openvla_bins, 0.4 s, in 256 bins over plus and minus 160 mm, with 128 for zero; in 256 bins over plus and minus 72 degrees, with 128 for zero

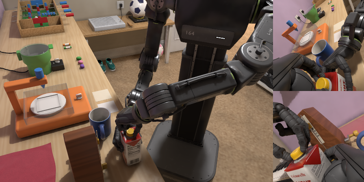R -19 174 711, 38 71 -60, -92 22 -31, 49, tips 13 9 105, 18 71 105, 4 71 105, -11 71 102, -23 70 92. L -19 124 673, -1 80 60, 82 35 -45, 19, tips 13 -22 104, 21 -52 105, 6 -54 105, -9 -36 47, -19 -35 43. Camera 644, 1 -80 -60

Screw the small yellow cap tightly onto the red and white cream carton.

128 128 128 128 128 128 110 128 128 128 128 128 128 128 128 128 128 128 128 128 128 128 128 128 128 128 128 128 12 127 135 133 129 124 130 128 125 130 128 128 128 128 128 128
